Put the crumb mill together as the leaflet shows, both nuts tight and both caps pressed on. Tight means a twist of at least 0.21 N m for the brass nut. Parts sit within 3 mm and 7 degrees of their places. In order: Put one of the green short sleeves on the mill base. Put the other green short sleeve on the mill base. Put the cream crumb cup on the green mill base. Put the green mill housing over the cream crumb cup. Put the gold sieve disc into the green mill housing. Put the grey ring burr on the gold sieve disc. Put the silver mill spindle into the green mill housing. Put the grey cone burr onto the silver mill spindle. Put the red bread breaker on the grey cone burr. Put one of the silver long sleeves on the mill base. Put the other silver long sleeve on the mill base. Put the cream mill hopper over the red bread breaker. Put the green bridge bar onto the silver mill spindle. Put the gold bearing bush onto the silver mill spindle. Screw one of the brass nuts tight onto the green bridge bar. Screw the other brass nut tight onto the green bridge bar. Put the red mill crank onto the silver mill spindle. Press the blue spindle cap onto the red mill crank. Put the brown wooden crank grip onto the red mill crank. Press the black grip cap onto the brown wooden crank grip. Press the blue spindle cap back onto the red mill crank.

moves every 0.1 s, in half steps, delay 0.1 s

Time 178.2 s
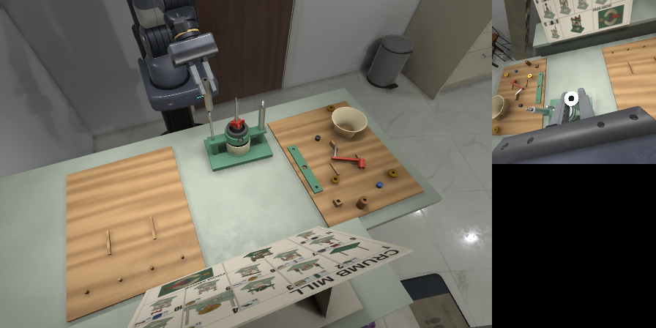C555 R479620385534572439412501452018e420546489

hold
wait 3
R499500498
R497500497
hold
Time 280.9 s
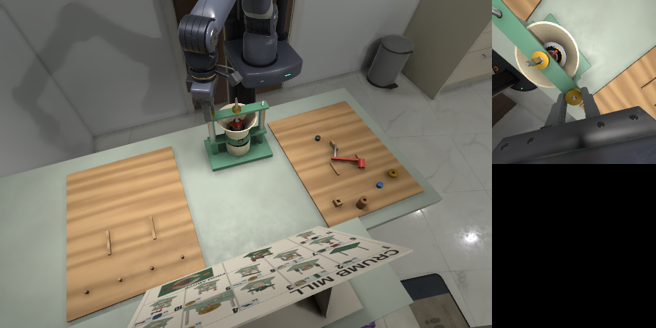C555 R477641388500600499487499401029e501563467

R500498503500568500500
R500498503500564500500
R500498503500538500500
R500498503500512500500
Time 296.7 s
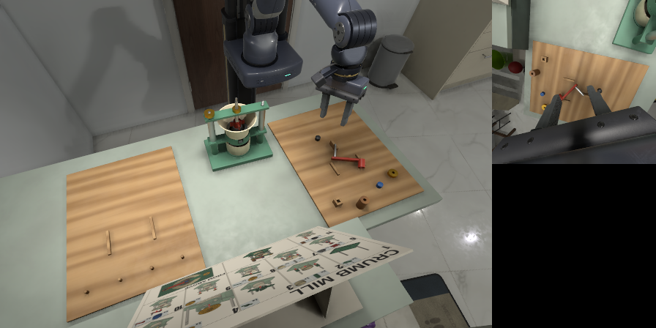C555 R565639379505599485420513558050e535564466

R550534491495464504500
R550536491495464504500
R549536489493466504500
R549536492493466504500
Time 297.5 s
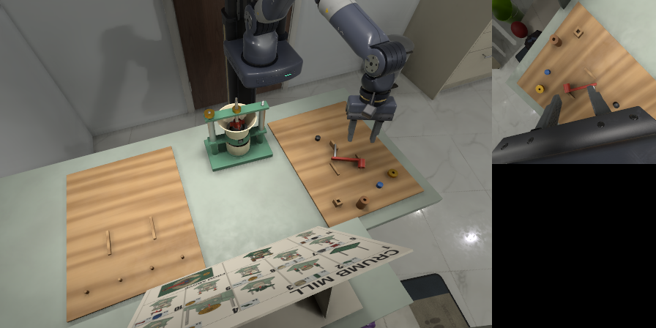C555 R586654374507598481401509511050e545573459

R553534497494466502500
R554534495494466502500
R553534491493466504500
R552534492493468504500
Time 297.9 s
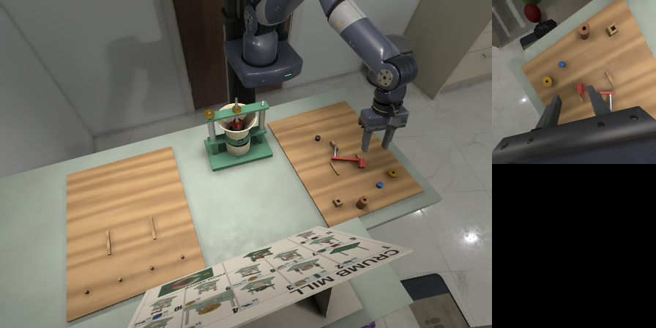C555 R599662372510597479401507485050e552579456

R552534492494468502500
R550534491494466502500
R549534489494468502500
R547532491494470502500
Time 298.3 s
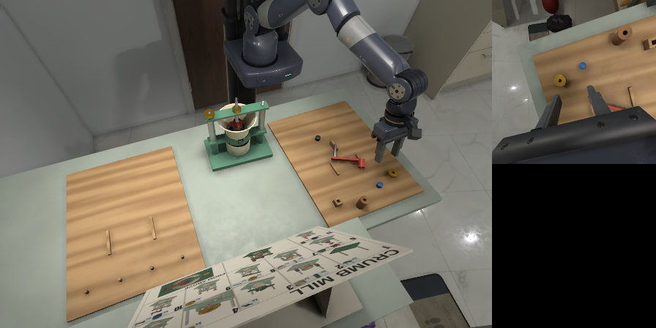C555 R612672370513596477410502457050e560591451

R540530492494474502500
R526520493496482501500
R513506497499490498500
R506500500
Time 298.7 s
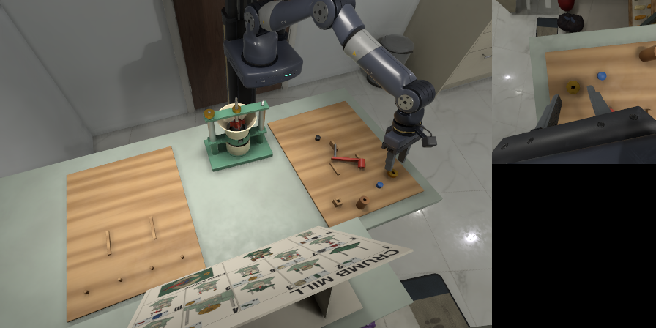C555 R618676368515596477417500445050e563597450

R498498501500500500500
hold
R498498501
hold
R498502501
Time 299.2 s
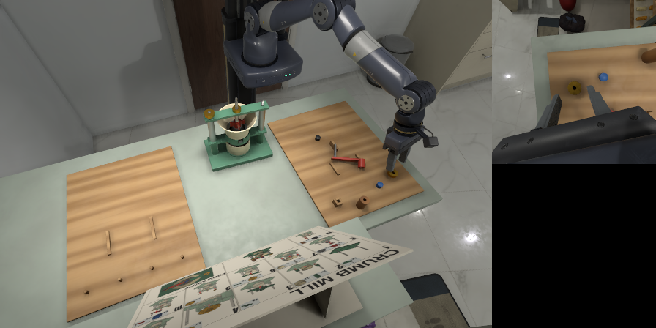C555 R619676368515596477417500444050e564598449

R497506500500500500497
R500518497500500500507
R502530496
R502534493
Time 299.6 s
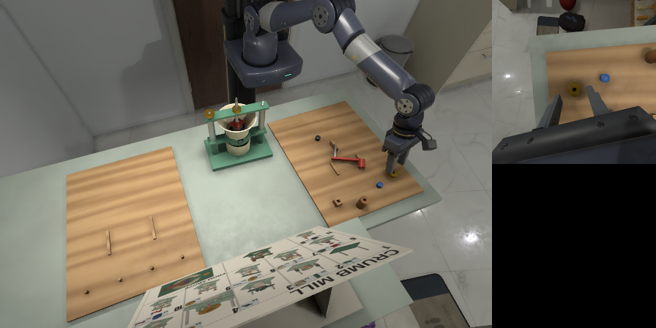C555 R619680368515596477417500444047e564599449

R502530493
R500520497
R500508500500500500503
hold
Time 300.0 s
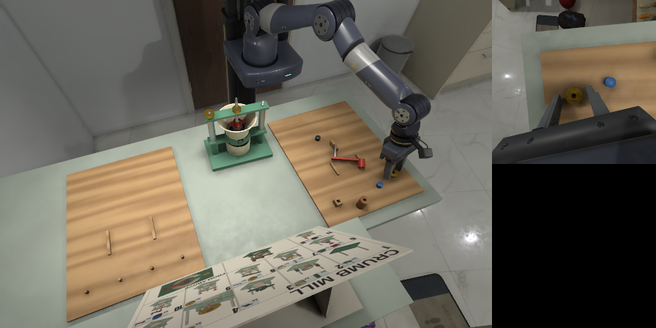C555 R620686367515596477417500444050e565604447

R498498501500500500494
hold
R498498501
hold
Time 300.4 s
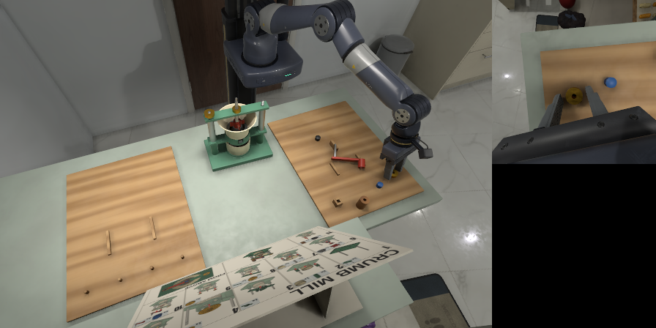C555 R620686367515596477417500444044e565605447

hold
hold
hold
R496498501
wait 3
R498496501499500498495
hold
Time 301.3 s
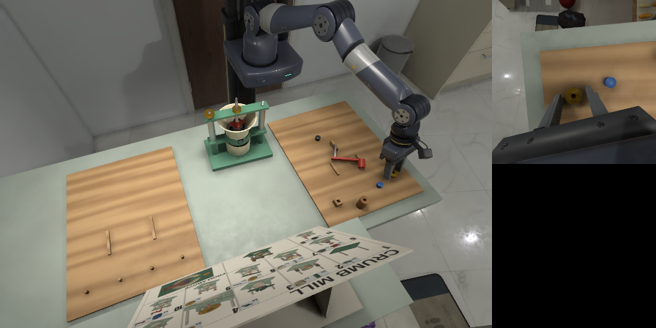C555 R620686367515596477417500444044e565604447

hold
R498500501500500500495
hold
R497498503500500500495
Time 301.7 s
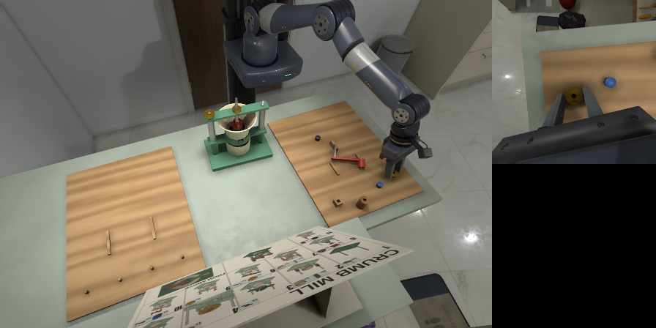C555 R620686367516596477417500444034e565604447

hold
R498498501500500500495
hold
R498498501500500500495
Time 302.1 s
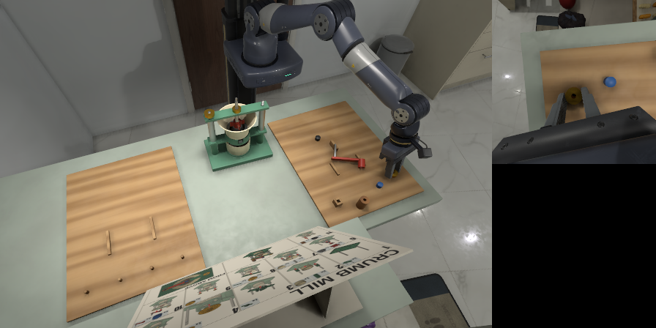C555 R620686367515596477417500444029e565604447

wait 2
R497494500500500500504
R497488500500498500500
R497472500499496498500
R497458500499492498500
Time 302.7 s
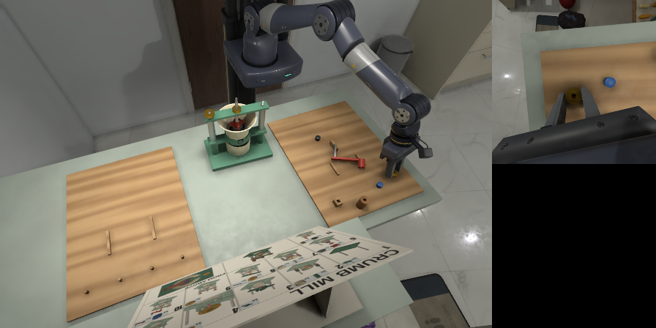C555 R620684366515596477418500443029e565603447

R490452504500486500500
R480454507500482500500
R468460512500476500500
R459466514500472500500
